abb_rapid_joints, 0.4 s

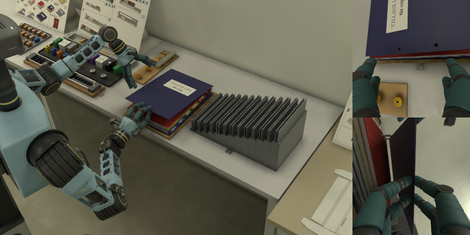R joints 20 3 -67 76 -96 -54 112, 529 82 87, 94 23 25, -24 -5 97, 0, tips 18 -5 129, 19 7 131, -19 6 131, -19 -5 129. L joints 45 27 -15 68 56 -87 16, 635 259 95, 33 -44 -84, -94 -24 -24, 112, tips 19 66 131, 19 -66 131, -19 -66 131, -19 66 131. Torso joints 674. Base. Camera -123 -1065 1211, 42 61 -67, 79 -62 -7
T_ROB_R: MoveAbsJ [19.7,3.4,-67.0,75.6,-95.8,-53.9,112.3], vmax, fine, tool0;
T_ROB_R: g_MoveTo 0.0;
T_ROB_R: Set_thumb [18.5,-4.9,129.2];
T_ROB_R: Set_index [18.6,7.0,130.7];
T_ROB_R: Set_middle [-18.6,6.4,131.3];
T_ROB_R: Set_ring [-18.6,-5.3,129.4];
T_ROB_L: MoveAbsJ [45.0,26.8,-14.6,68.1,56.1,-86.7,16.1], vmax, fine, tool0;
T_ROB_L: g_MoveTo 111.7;
T_ROB_L: Set_thumb [18.6,66.1,131.0];
T_ROB_L: Set_index [18.6,-66.1,131.1];
T_ROB_L: Set_middle [-18.6,-66.0,131.4];
T_ROB_L: Set_ring [-18.6,66.2,131.0];
Set_torso [673.8];
Set_base [0.0,0.0,0.0];

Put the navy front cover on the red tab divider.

T_ROB_R: MoveAbsJ [17.6,3.6,-64.9,78.4,-90.4,-50.5,106.5], vmax, fine, tool0;
T_ROB_R: Set_thumb [18.5,16.1,117.2];
T_ROB_R: Set_index [18.6,-29.9,99.7];
T_ROB_R: Set_middle [-18.6,-31.6,99.3];
T_ROB_R: Set_ring [-18.6,28.5,103.6];
T_ROB_L: MoveAbsJ [44.9,26.8,-14.5,68.2,56.2,-86.8,16.2], vmax, fine, tool0;
T_ROB_L: Set_middle [-18.6,-65.9,131.5];
Set_base [0.0,0.1,0.0];
